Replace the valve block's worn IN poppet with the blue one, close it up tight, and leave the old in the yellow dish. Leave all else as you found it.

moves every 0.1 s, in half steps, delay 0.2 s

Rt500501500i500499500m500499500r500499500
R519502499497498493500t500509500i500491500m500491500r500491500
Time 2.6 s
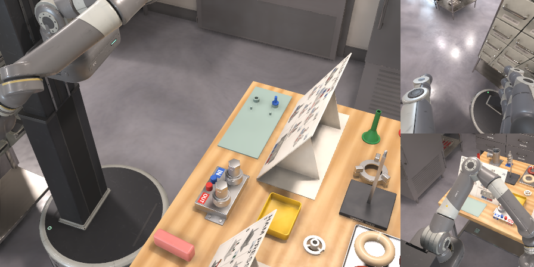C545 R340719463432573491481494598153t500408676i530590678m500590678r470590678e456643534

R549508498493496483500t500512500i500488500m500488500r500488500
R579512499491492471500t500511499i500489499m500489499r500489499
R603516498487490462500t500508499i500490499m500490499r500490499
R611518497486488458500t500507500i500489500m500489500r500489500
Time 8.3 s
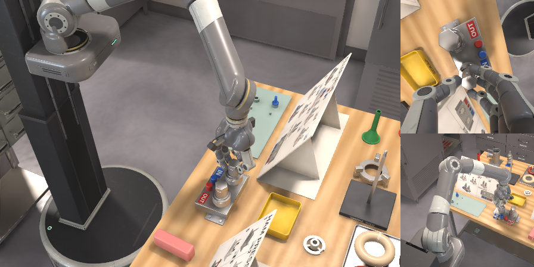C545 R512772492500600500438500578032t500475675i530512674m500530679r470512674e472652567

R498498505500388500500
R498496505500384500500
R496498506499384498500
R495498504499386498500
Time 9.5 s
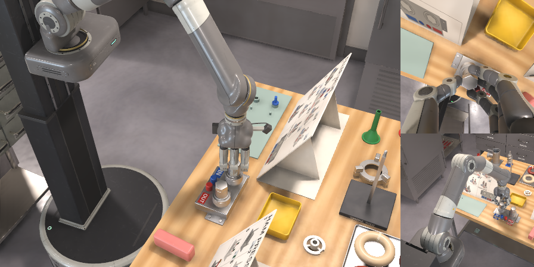C545 R511771494499600499503499400032t500477675i530511674m500532679r470511674e458637545

R503498497502388499500
R503500497502388499500
R504500499502386499500
R504500499502386499500
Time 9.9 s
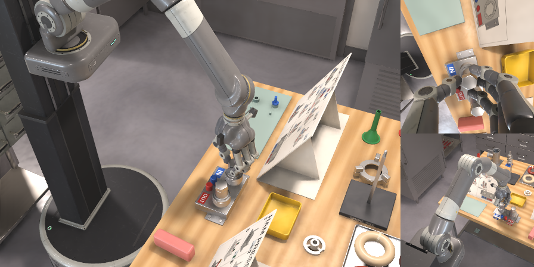C545 R510771493500600499578500438032t500476676i530513675m500531679r470513675e452635537

R506500500502388499500
R507500502500388500500
R505500502501386502500
R506500504501386502500
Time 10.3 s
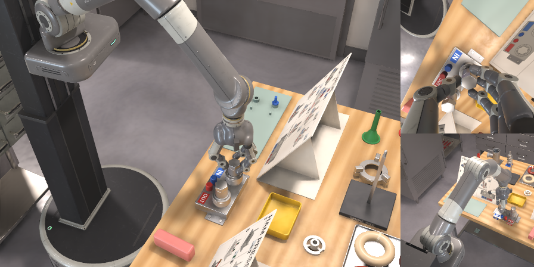C545 R510771492500600500598500520032t500476676i530513675m500531679r470513675e447635528

R506500504502388499500
R504500505502392499500
R505500507500394500500
R505500507500392500500
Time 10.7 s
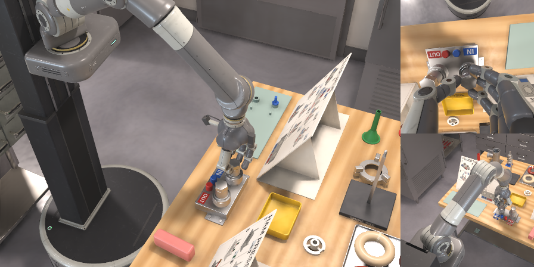C545 R511771492501600500548500588032t500475676i530513675m500530679r470513675e442636521

R503500507501394502500
R503500507501396502500
R501502508500394500500e464528454
R499502509500390500500e443550428
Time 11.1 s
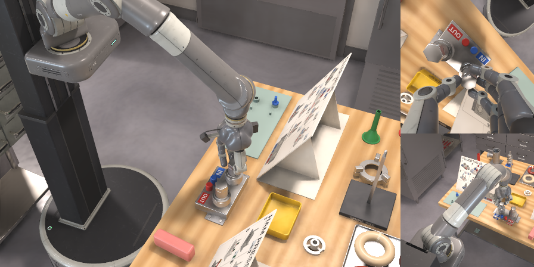C545 R511771492500600500469500595032t500475676i530513675m500530679r470513675e438639515

R500500506502418499500e456546442
R500500504502466499500t500517494m500480494
R498500505500492500500t500508498m500490498
Rt500499500m500499500
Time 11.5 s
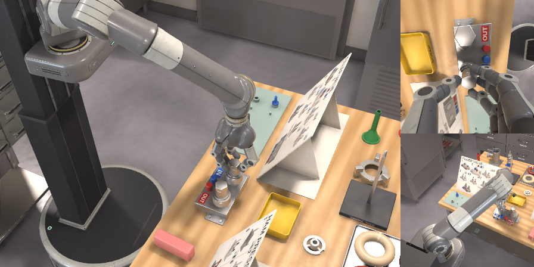C545 R512771492500600500416500555032t500475676i530513675m500530679r470513675e430647503

Rt500498500i500502500m500501500r500502500
Rt500497499i500503500m500503499r500503500
Rt500497499i500505500m500504499r500505500
R501502502t500492500i500514502m500508500r500514502
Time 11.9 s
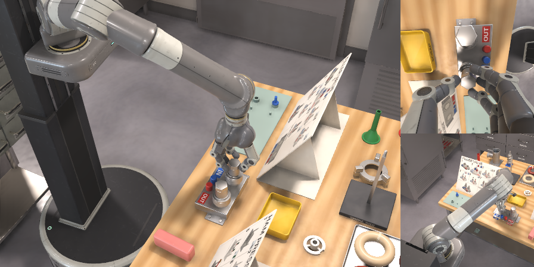C545 R512771493500600500416500554036t500472676i530514675m500531680r470514675e429648503

Rt500489500i500517503m500506500r500517503
R500500500500502500500t500492500i500516502m500502499r500516502
R499500498500534500500t500496500i500510501m500499499r500510501
R497500499500576500500i500505501m500498499r500505501e523474530
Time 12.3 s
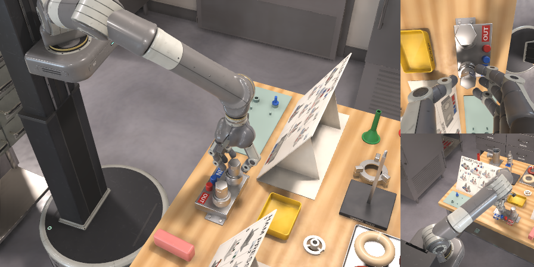C545 R512771493500600500416500554050t500464676i530527677m500538679r470527677e430648503

R498500501500598500500e541456555
R501498502498604501500m500499500
R499496498498604501500i500501500r500501500
R497500497500604500500
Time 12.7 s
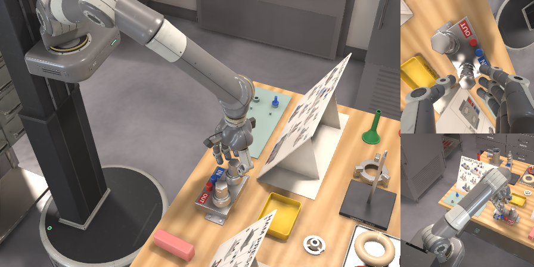C545 R511771493500600500460500592051t500462676i530535678m500536678r470535678e434643509

R497500499500606500500
R499500503500606500500
R499498503500604500500
R498498501500604500500
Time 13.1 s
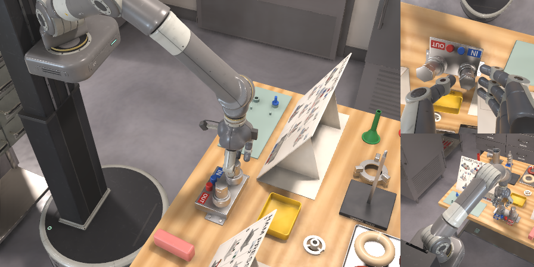C545 R511771493500600500540500592051t500462676i530535678m500536678r470535678e438639515

R498500501500606500500
R499500503500608500500
R499500503500608500500
R501500502500608500500
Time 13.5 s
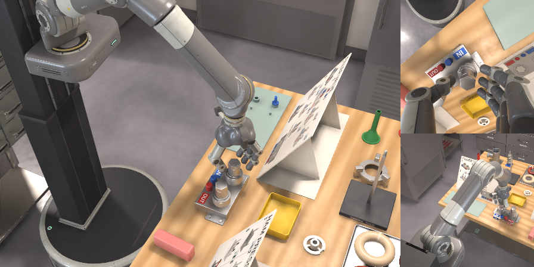C545 R511771493500600500595500533051t500462676i530536678m500536678r470536678e442636522

R501500502500610500500
R501500502500610500500
R501500502500610500500
R501498502500610500500
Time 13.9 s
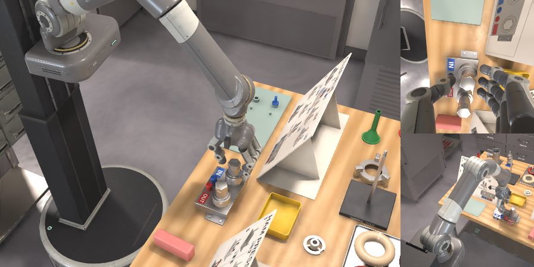C545 R511771493500600500587500450051t500462676i530536678m500536678r470536678e447635529

R503498501500610500500
R502500499500610500500
R500502500500610500500
R500500500500608500500
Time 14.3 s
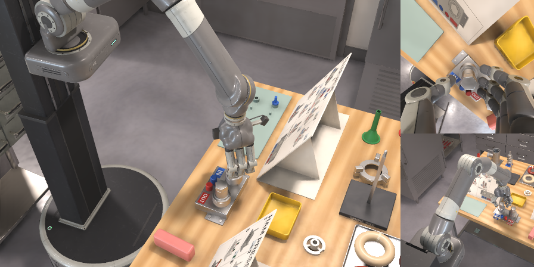C545 R511771494500600500518500402051t500462676i530536678m500536678r470536678e453635537

R502500499500608500500
R502500499500610500500
R502500499498610501500
R502500499499610503500
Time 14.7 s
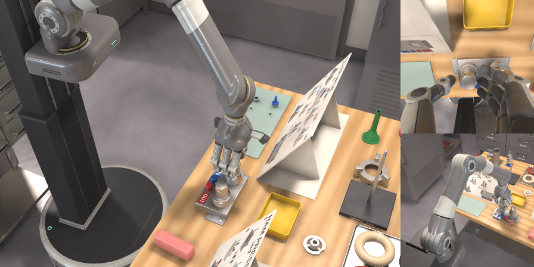C545 R511771494500600500438501422051t500462676i530536678m500536678r470536678e458637545

R502500499500610500500
R499500498500608500500
R497500497500608500500
R499500498498610501500
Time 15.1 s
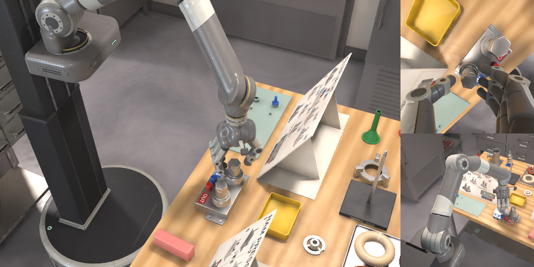C545 R512771493500600500400500496051t500462676i530536678m500536678r470536678e464641554

R500502500500596500500t500506500i500494500m500494500r500494500
R500502500500552500500t500512500i500488500m500488500r500488500
Rt500512500i500488500m500488500r500488500
Rt500505500i500498500m500498500r500498500
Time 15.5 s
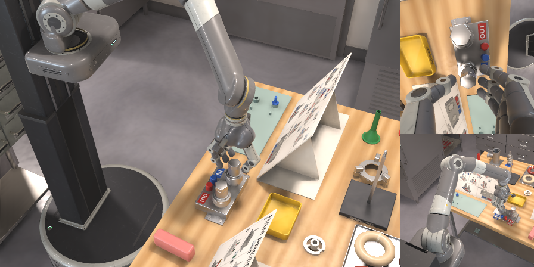C545 R512771493500600500424500565046t500464676i530533678m500533678r470533678e468646562

Rt500504498i500500499m500498498r500500499
Rt500514494i500497498m500492497r500497498
Rt500523490i500490496m500486495r500490496
Rt500521491
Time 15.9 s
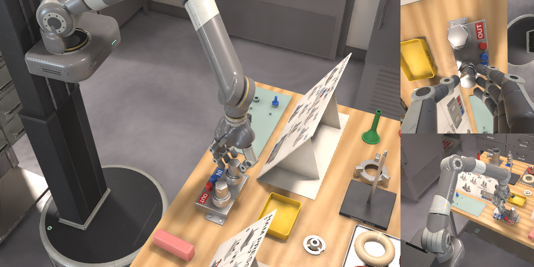C545 R512771493500600500425500567035t500471676i530527678m500530678r470527678e469647563

Rt500522492i500490498m500482496r500490498
R496498501500486500500m500481495
R497498503500444500500t500521492m500480495
R497498503500406500500t500522492i500497500m500478495r500497500
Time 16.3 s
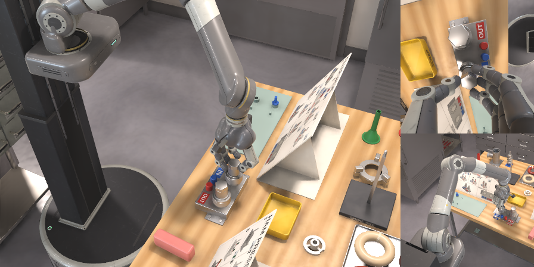C545 R512771493500600500424500565032t500475674i530516674m500530678r470516674e469647563

R495498504500390500500
R494498502499386498500m500477494e470468458
R496498501499388498500t500522491i500498499r500498499
R496498500500388500500i500498499m500475493
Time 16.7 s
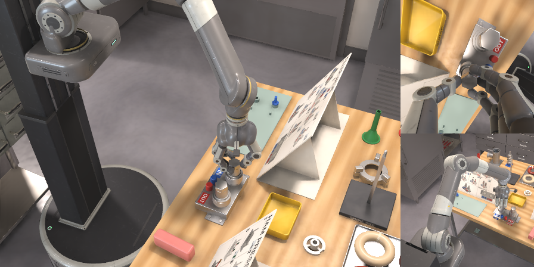C545 R512771493499600500400499501032t500476675i530512674m500531679r470512674e466643557

R496498500502388499500
R497498499501388497500t500520492i500499500m500476493r500500501
R497498497501388497500
R499498496502388499500t500519493i500500501
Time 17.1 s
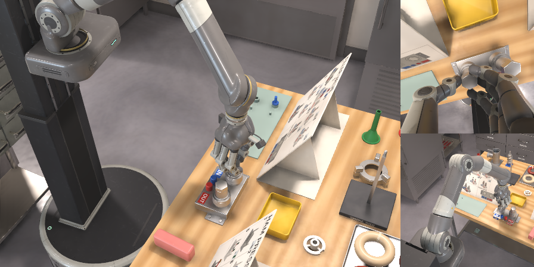C545 R511771494499600500434499425032t500476675i530511674m500531679r470511673e460638549

R501500497502388499500i500501501r500501500
R501500497501388497500t500518494m500476494
R503500497501388497500t500517494i500501500m500479495
R504500499502388499500t500516494i500502500r500502500
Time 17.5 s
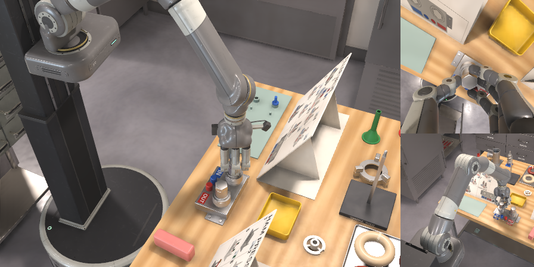C545 R510771494499600500513500401032t500476675i530512675m500531679r470512674e455635541

R504500499502388499500t500515495r500502501
R506500500502386499500i500502501
R506500500502386499500
R505500502502388499500
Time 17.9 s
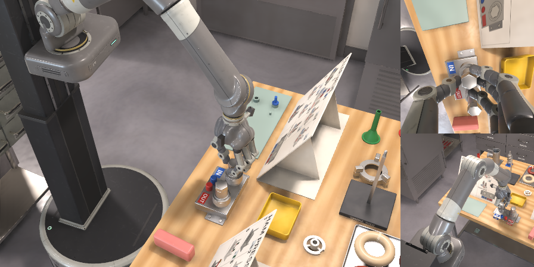C545 R510771493500600499584500445032t500476675i530513675m500531679r470513675e449634533

R506500504500388500500m500480495
R506500504501388502500
R504502505501388502500
R505502507502388499500t500514495i500501500m500481495r500501500
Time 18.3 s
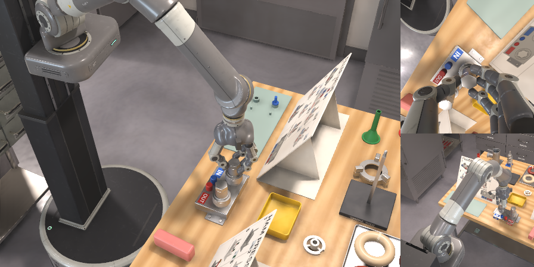C545 R510770492500600499596500528032t500475676i530514675m500530679r470514675e444635525

R503502507502390499500
R503502507501392502500m500482495
R501502508501394502500t500514495
R500502506500394500500
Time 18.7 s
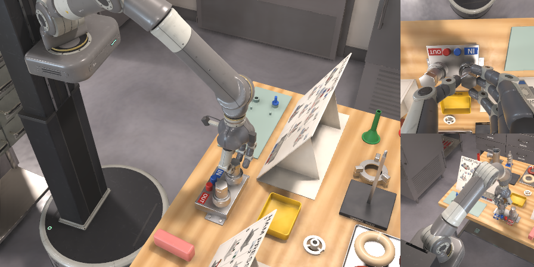C545 R511770492501600500543500590032t500475676i530515676m500530679r470515675e440637518

R500502506500392500500t500516494i500499500m500481495e479516470
R498502507501392502500e466532451
R498502507501392502500e450552434
R498502505502396499500e444564430
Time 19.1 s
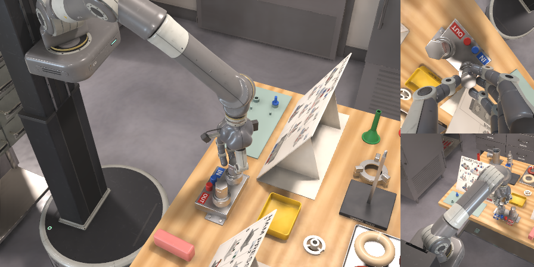C545 R512770492500600500463500593032t500474676i530515676m500530679r470515675e436640512

R497502503502432499500e463546455
R499502503500474500500t500513496m500485496
Rt500505499m500494499
Rt500499500i500501500m500501500r500501500
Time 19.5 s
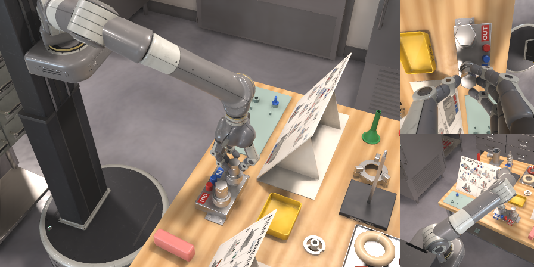C545 R512770493500600500416500555032t500474676i530514675m500530679r470515675e427651499

Rt500498500i500502500m500502500r500502500
Rt500497500i500504500m500503500r500504500
R498502501t500496499i500505500m500504499r500505500
Rt500489500i500516502m500508500r500515502
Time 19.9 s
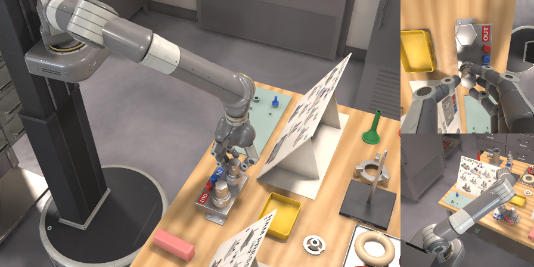C545 R512770493500600500416500554036t500472676i530515675m500532679r470516675e427651499

Rt500488500i500516502m500504499r500515502
R500500500500510500500t500493500i500514502m500501499r500513502
R498500501500552500500t500498500m500498499r500508501e523466530
R498500501500592500500i500504501e550440562
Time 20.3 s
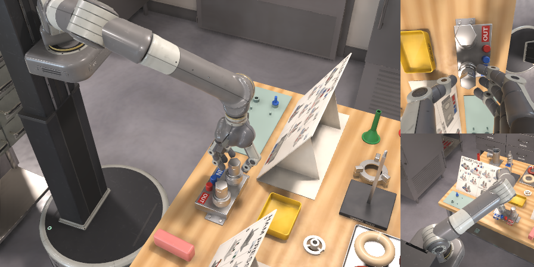C545 R512771493500600500417500555052t500463676i530530677m500537679r470529677e427652499

R500498500500604500500e558438576
R499496498500606500500e551454568
R499496496498606501500
R497498499498604501500
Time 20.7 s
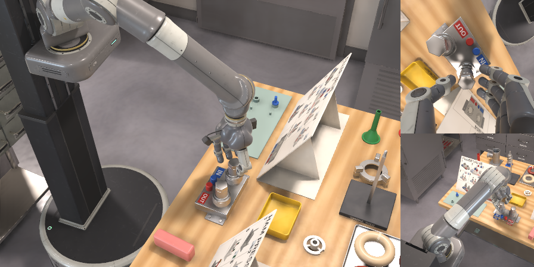C545 R511771493500600500470500595051t500462676i530535678m500536678r470535678e435642510

R498500501500606500500
R498500501500608500500
R498500501500608500500
R499498503500610500500
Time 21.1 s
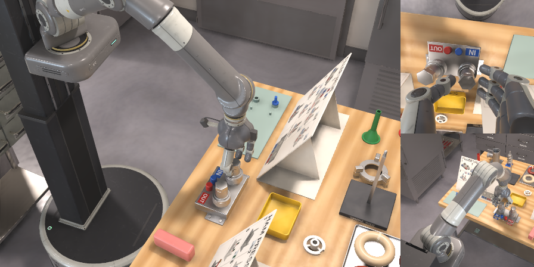C545 R511771493500600500550500587050t500462676i530535678m500536678r470535678e441637519

R499498503500610500500
R499500503500608500500
R499502503500610500500
R501500502500612500500
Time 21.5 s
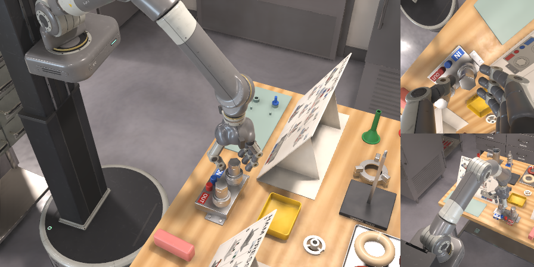C545 R511770493500600500598500519050t500462676i530535678m500536678r470535678e445635526

R501500502500614500500
R501500502500614500500
R501500502500614500500
R503500501500614500500
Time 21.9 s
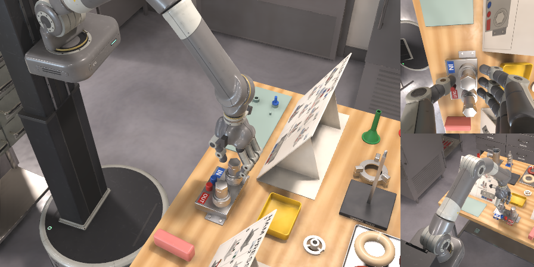C545 R511771493500600500577500436050t500462676i530535678m500536678r470535678e450634534

R503500501500616500500
R503500501500616500500
R502500499500614500500
R502500499500614500500
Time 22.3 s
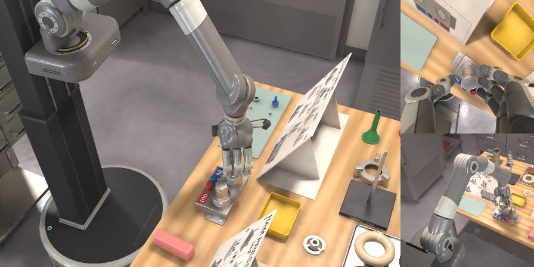C545 R511770494500600500498500400050t500462676i530535678m500536678r470535678e456635542

R502500499500614500500
R500500500501614502500
R501500497498614501500
R501500497498614501500
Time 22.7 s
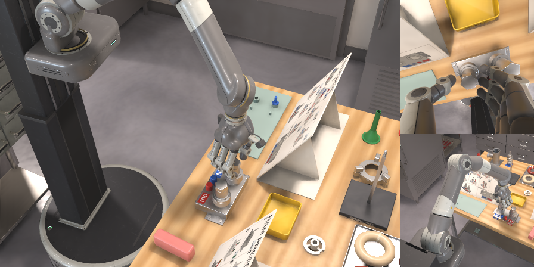C545 R511771494500600501421501439050t500462676i530535678m500536678r470535678e461639551

R499500498500614500500
R499500498500614500500
R499500498500596500500t500507500i500493500m500493500r500494500
R499500498500550500500t500512500i500488500m500488500r500489500
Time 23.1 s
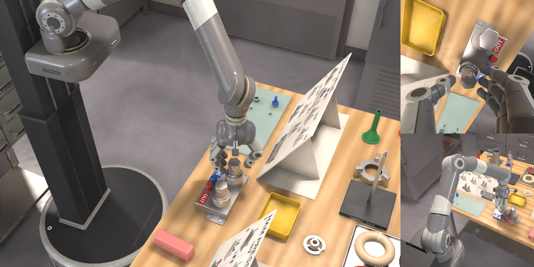C545 R512770493500600500403500524050t500462676i530535678m500536678r470535678e467644560

R497502499t500512500i500487500m500488500r500489500
Rt500512500i500493500m500497500r500489500
Rt500500499i500494500m500502500r500496501
Rt500499499m500502499r500496500
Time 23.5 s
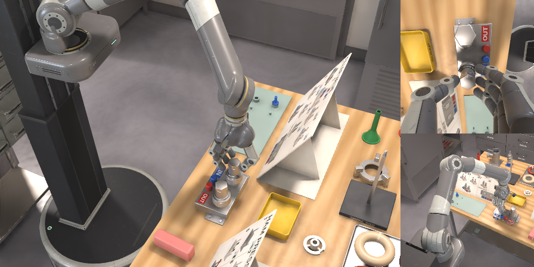C545 R511770493500600500416500554035t500471676i530524678m500529679r470525678e469648564

Rt500509497i500496499m500492498r500498499
Rt500519494i500492497m500486497r500493497
Rt500529489i500488495m500482496r500489496
R498500501500482500500m500483495r500490496
